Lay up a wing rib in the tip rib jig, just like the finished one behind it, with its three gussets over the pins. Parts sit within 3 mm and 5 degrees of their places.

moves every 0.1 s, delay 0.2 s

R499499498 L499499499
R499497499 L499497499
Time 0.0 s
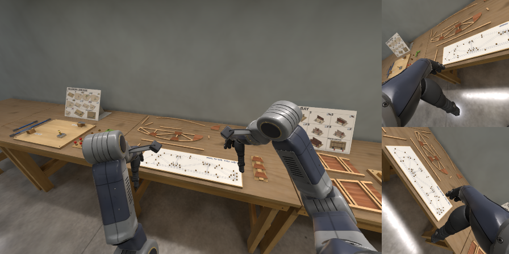C532 R538590343500600500482500598096t515488623i521606624m504606625r487607622l472604602e591597302 L452603338500600500519500402096t515512623i521394624m504394625r487393622l472396602e465619279 E489532

R499490499e500491500 L499491498e500491500
R499482499e500483500 L499483498e500483499
R499476498e499478501 L499476498e500478501
R499474498e499477502 L499475498e500476503
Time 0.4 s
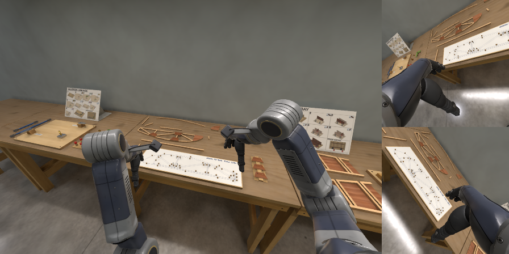C532 R538590343500600500482500598096t515488623i521606624m504606625r487607622l472604602e591597303 L452602338500600500519500402096t515512623i521394624m504394625r487393622l472396602e465619280 E489532

R499475498e499476502 L499476499e500477503
R499479498e500479500 L499479499e500479501
R499480499e500481500 L499480499e499480500
R499482499e500482499 L500482499e499482498
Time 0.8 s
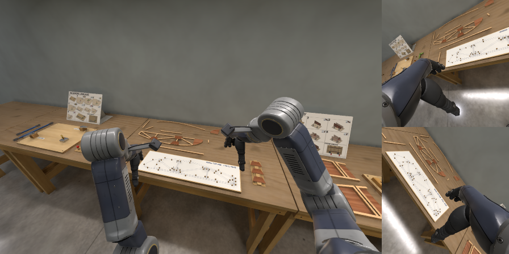C532 R538588343500600500482500598096t515488623i521606624m504606625r487607622l472604602e591596303 L452601338500600500519500402096t515512623i521394624m504394625r487393622l472396602e465618281 E489532

R499487498e500487497 L499487498e499486495
hold
hold
hold
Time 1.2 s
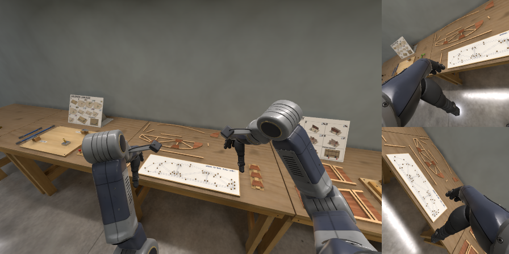C532 R538590343500600500482500598096t515488623i521606624m504606625r487607622l472604602e591598302 L452603338500600500519500402096t515512623i521394624m504394625r487393622l472396602e465619279 E489532

hold
hold
hold
B503501498
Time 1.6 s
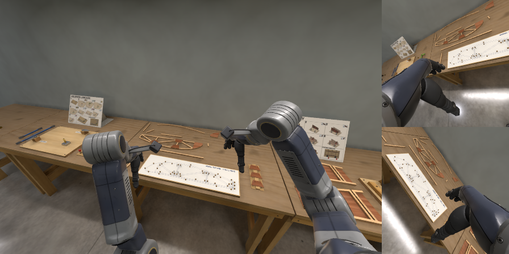C532 R538590343500600500482500598096t515488623i521606624m504606625r487607622l472604602e591597302 L452603338500600500519500402096t515512623i521394624m504394625r487393622l472396602e465619279 E489532

B508503496
L499500500 B514505494
B519506492
B524508490
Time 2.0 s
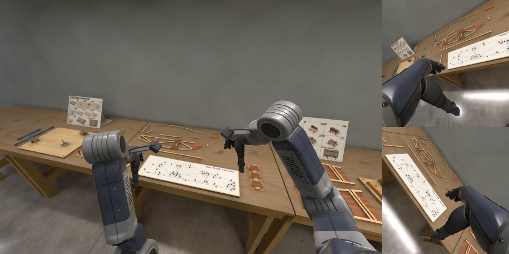C531 R538590344500600500482500598096t515488623i521606624m504606625r487607622l472604602e590598304 L451603339500600500519500402096t515512623i521394624m504394625r487393622l472396602e464619281 E489532

B529510488
B533511485
B537512483
B540513482
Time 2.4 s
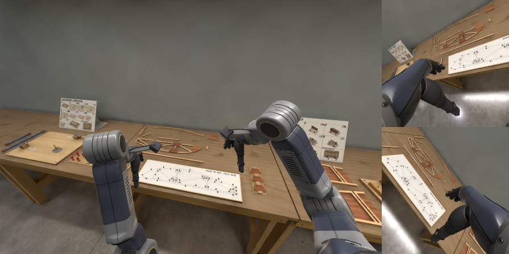C532 R538590343500600500482500598096t515488623i521606624m504606625r487607622l472604602e591597303 L452603338500600500519500402096t515512623i521394624m504394625r487393622l472396602e465619280 E489532

B544515480
B547516479
B550516478
B553517477
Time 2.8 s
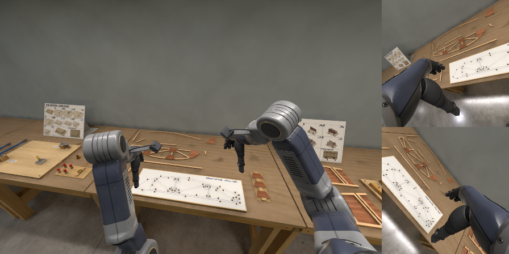C532 R538590343500600500482500598096t515488623i521606624m504606625r487607622l472604602e591597303 L452603338500600500519500402096t515512623i521394624m504394625r487393622l472396602e465619280 E489532

B555518476
B556518475
B557518474
B557518474
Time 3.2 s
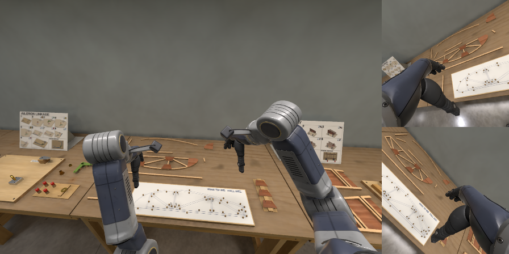C532 R538590343500600500482500598096t515488623i521606624m504606625r487607622l472604602e591597303 L452603338500600500519500402096t515512623i521394624m504394625r487393622l472396602e465619280 E489532

B557519475
B557519475
B556518475
B555517476
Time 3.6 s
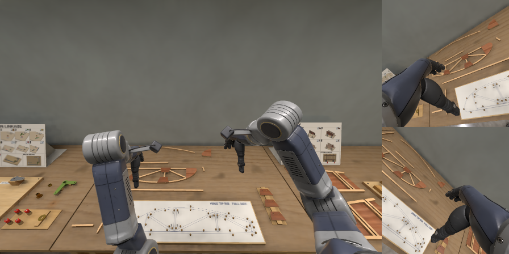C532 R538590343500600500482500598096t515488623i521606624m504606625r487607622l472604602e591597302 L452603338500600500519500402096t515512623i521394624m504394625r487393622l472396602e465619279 E489532

B553517477
B550517477
B547516478
B545514480
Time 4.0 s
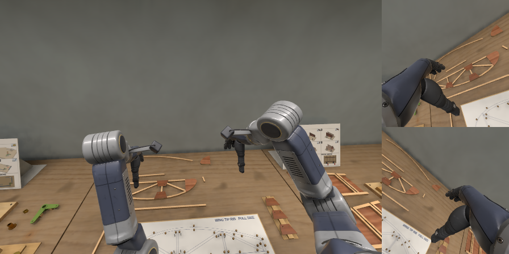C532 R538590343500600500482500598096t515488623i521606624m504606625r487607622l472604602e591597302 L452603338500600500519500402096t515512623i521394624m504394625r487393622l472396602e465619279 E489532

B541513482
B537512484
B533511485
B529510487
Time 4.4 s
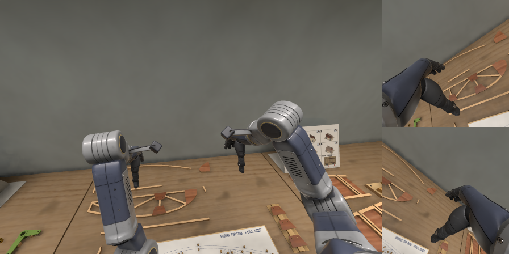C532 R538590343500600500482500598096t515488623i521606624m504606625r487607622l472604602e592597302 L452603338500600500519500402096t515512623i521394624m504394625r487393622l472396602e465619279 E489532

B524508490
B519506492
B513505494
B508503496
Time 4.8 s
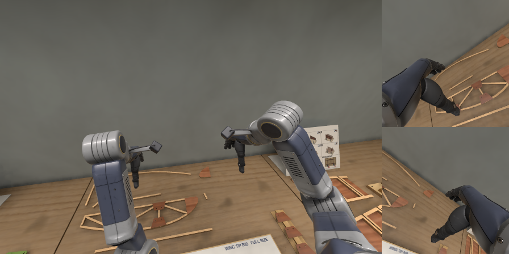C532 R538590342500600500482500598096t515488623i521606624m504606625r487607622l472604602e592597302 L452603337500600500519500402096t515512623i521394624m504394625r487393622l472396602e466619279 E489532

hold
hold
hold
hold
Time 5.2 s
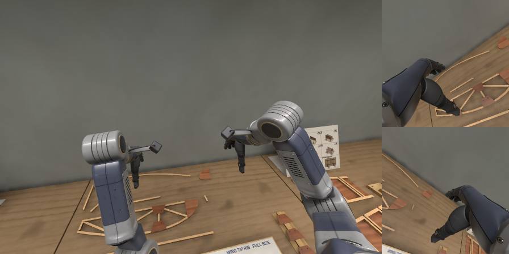C532 R538590342500600500482500598096t515488623i521606624m504606625r487607622l472604602e591597302 L452603338500600500519500402096t515512623i521394624m504394625r487393622l472396602e465619279 E489532

hold
hold
hold
hold
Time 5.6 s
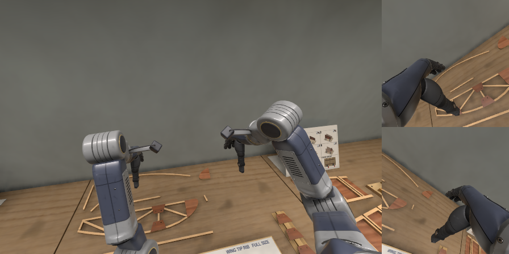C532 R538590343500600500482500598096t515488623i521606624m504606625r487607622l472604602e591597302 L452603338500600500519500402096t515512623i521394624m504394625r487393622l472396602e465619279 E489532

hold
E501507
E505529
E509560
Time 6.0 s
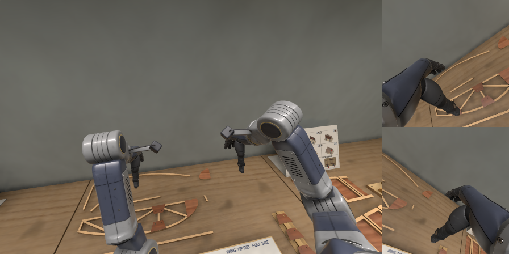C532 R538590343500600500482500598096t515488623i521606624m504606625r487607622l472604602e591597302 L452603338500600500519500402096t515512623i521394624m504394625r487393622l472396602e465619280 E489532

E514588
E516601
E514592
E510564
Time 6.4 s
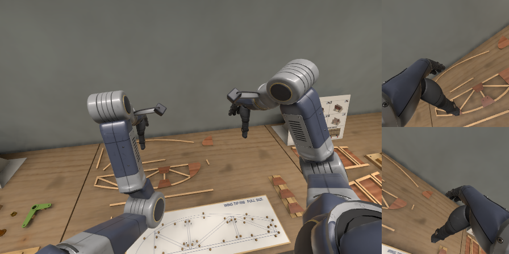C550 R544583344500600500487500599096t515488623i521606624m504606625r487607622l472604602e595590300 L458596343500600500513500401096t515512623i521394624m504394625r487393622l472396602e468612284 E492550

hold
hold
hold
hold
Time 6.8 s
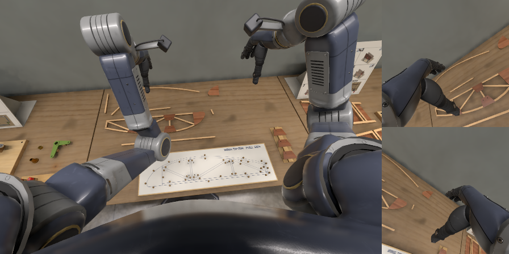C563 R548579345500600500490500600096t515488623i521606624m504606625r487607622l472604602e597586300 L462592348500600500510500400096t515512623i521394624m504394625r487393622l472396602e470608288 E494563

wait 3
Rm500497500
Ri498500500m500480498r500487501l500497502
Ri496500500m501453483r500460494l502476507
Ri495500500m502445459r502440468l506444494
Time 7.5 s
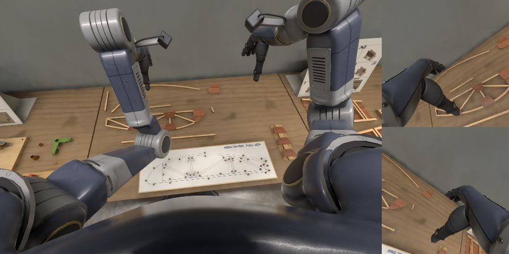C563 R548579345500600500490500600096t515488623i521606624m504599625r487603622l472604603e598586300 L462592348500600500510500400096t515512623i521394624m504394625r487393622l472396602e470608288 E494563

Rm502463455r503451451l507440465
Ri498500500m501487469r502478455l504465454
Rr501496477l501493468
hold
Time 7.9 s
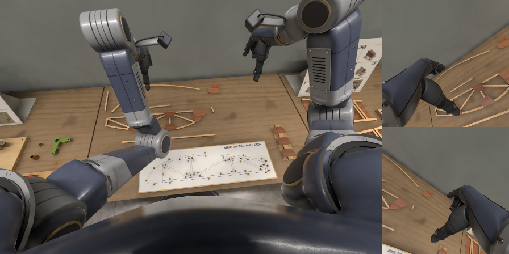C563 R548579345500600500490500600071t515488623i516604624m506544578r490540575l479537574e598586300 L462592348500600500510500400096t515512623i521394624m504394625r487393622l472396602e470608288 E494563

Rt500501500i500498500r500500497l501501495
R498503500500498500500t500510501i500490501
R497508502500495500500t500514501i500487501e504504493
R496515503500491500500t500515501i500485501e511504486
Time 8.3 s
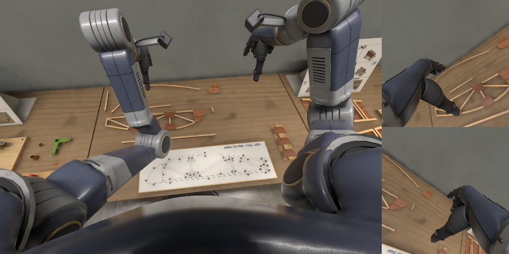C563 R548579345500600500489500599066t515491624i515601625m506544575r490540566l479539560e598587300 L462592348500600500510500400096t515512623i521394624m504394625r487393622l472396602e470608288 E494563

R495522502500487500500t500513500i500486500e516505480
R494526503500484500500t500513500i500487500e512511479
R494528504501483500500t500513500i500488500
R493529505501483500500t500511500i500488500
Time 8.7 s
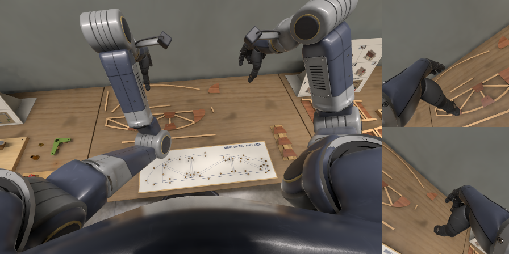C563 R546589347501600499471501596038t515510624i515582625m506544575r490540566l479539560e603590292 L462592348500600500510500400096t515512623i521394624m504394625r487393622l472396602e470608288 E494563

R494528506500484500500t500509500i500488500
R494528507500484501500t500509500i500495500
R495529508500483501500t500508500i500495500
R496528506501483500500t500504499i500493499m500500499l500500499
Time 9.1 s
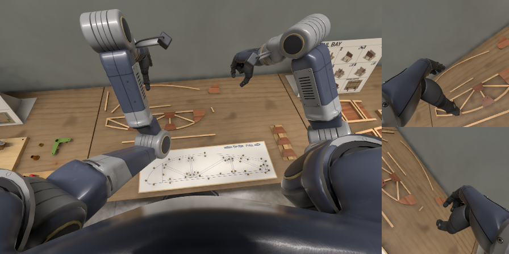C563 R544602351500600499448501585019t515522624i516569625m506544574r490540566l479539560e601599286 L462592348500600500510500400096t515512623i521394624m504394625r487393622l472396602e470608288 E494563

R495527503501483500500t499500500i500499500m501500500
R494526503500484500500t500505499i500495499
R493527505500484500500t502517495i502485495m500500498r500501498l500500498
R493528505501483500500t500501500i499500500m499500500r500501500l500500501
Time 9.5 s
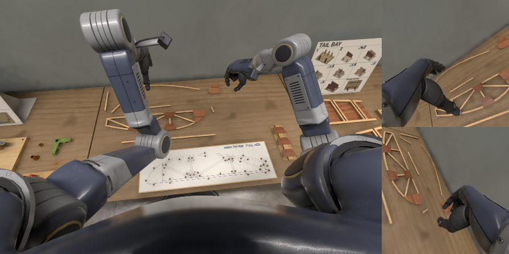C563 R542615353500600500428500569012t515527624i516565625m507544574r490540566l479539559e598604283 L462592348500600500510500400096t515512623i521394624m504394625r487393622l472396602e470608288 E494563

R493528505501483500500i499507502r500500501l500500501
R494528505500484500500m500500501
R494529505500484500500
R494529505501483500500
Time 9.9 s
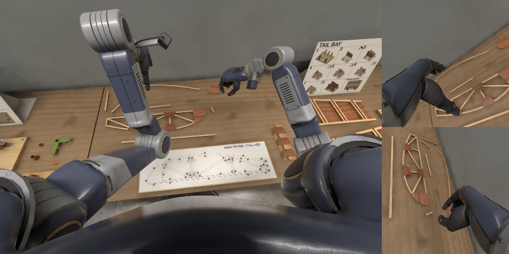C563 R540628356500600500413500548010t515529624i515564625m506544574r490540566l478539560e595607283 L462592348500600500510500400096t515512623i521394624m504394625r487393622l472396602e470608288 E494563

R494529505501483500500
R494528505500483500500
R494528506500483500500
R494528506501484500500
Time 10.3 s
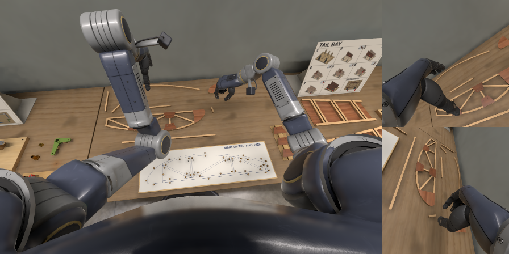C563 R537641359500600500403500524012t515528624i515565626m506544574r490540566l478539560e591607287 L462592348500600500510500400096t515512623i521394624m504394625r487393622l472396602e470608288 E494563

R494528505501484500500
R494528505501483500500
R494528505501483500500
R495528504500484500500
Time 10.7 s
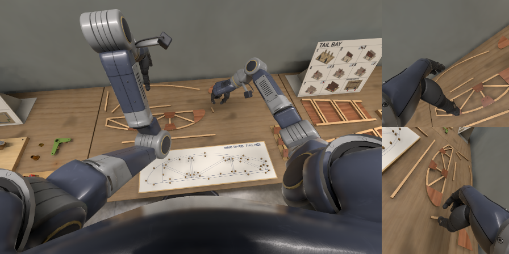C563 R535654362500600500400500499012t515528624i515565626m506544574r490540566l478539560e586605294 L462592348500600500510500400096t515512623i521394624m504394625r487393622l472396602e470608288 E494563

R495527504500484499500
R496521503501487500500
R497514502501491500500
R498507501500495500500
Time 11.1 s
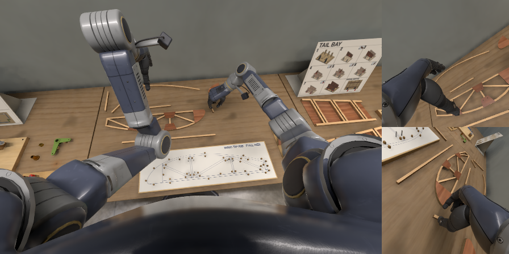C563 R533666364500600500403500476012t515528624i515565626m506544574r490540566l478539560e578602302 L462592348500600500510500400096t515512623i521394624m504394625r487393622l472396602e470608288 E494563

hold
hold
hold
hold
R500499498
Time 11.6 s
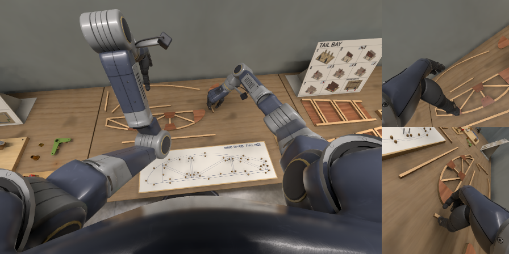C563 R533668365500600500404500471012t515528624i515565626m506544574r490540566l478539560e575601304 L462592348500600500510500400096t515512623i521394624m504394625r487393622l472396602e470608288 E494563

R500498497
hold
hold
R499499499
hold
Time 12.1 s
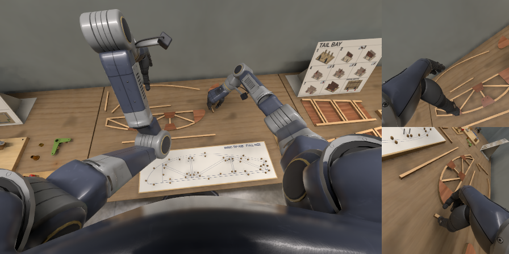C563 R533668365500600500404500471012t515528624i515565626m506544574r490540566l478539560e576602304 L462592348500600500510500400096t515512623i521394624m504394625r487393622l472396602e470608288 E494563

R499500499
R500503499
R500507499
R500512498
R499515498501500499500
R499513499
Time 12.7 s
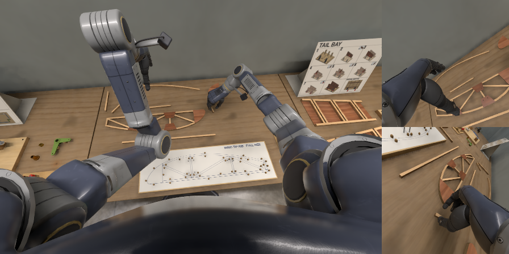C563 R533670365500600500404500471012t515528624i515565626m506544574r490540566l478539560e574602304 L462592348500600500510500400096t515512623i521394624m504394625r487393622l472396602e470608288 E494563

R500508499
R500503499
hold
hold
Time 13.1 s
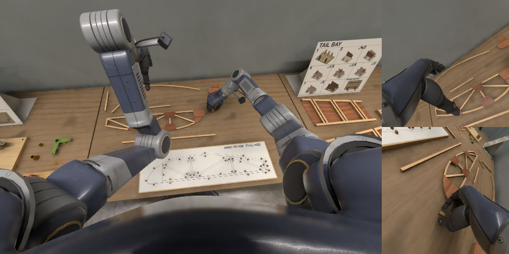C563 R533675365501600500404501471012t515528624i515565626m506544574r490540566l478539560e572602305 L462592348500600500510500400096t515512623i521394624m504394625r487393622l472396602e470608288 E494563

R501499499
R502500499500500501500
hold
hold
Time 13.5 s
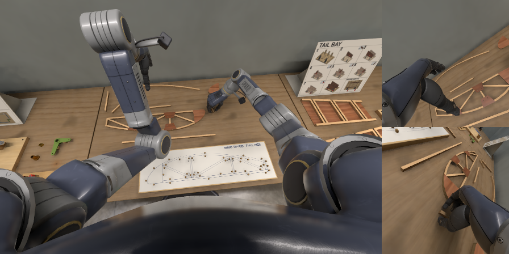C563 R534676365500600500404500472012t515528624i515565626m506544574r490540566l478539560e572602305 L462592348500600500510500400096t515512623i521394624m504394625r487393622l472396602e470608288 E494563

hold
Rt500505500i500495500
hold
Ri500494500
Rt500504500i500494500
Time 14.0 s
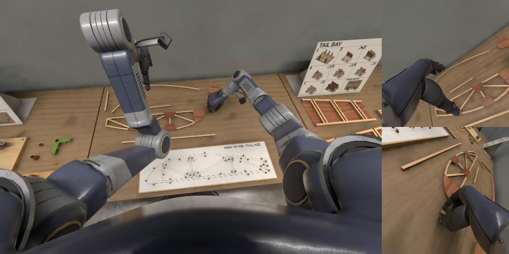C563 R534676365499600500404500471006t515532624i515562626m506544574r490540566l478539560e572602305 L462592348500600500510500400096t515512623i521394624m504394625r487393622l472396602e470608288 E494563

Ri501494500
Rt500503500i501494500
Rt500504500i501494499
Rt500502499i500496498
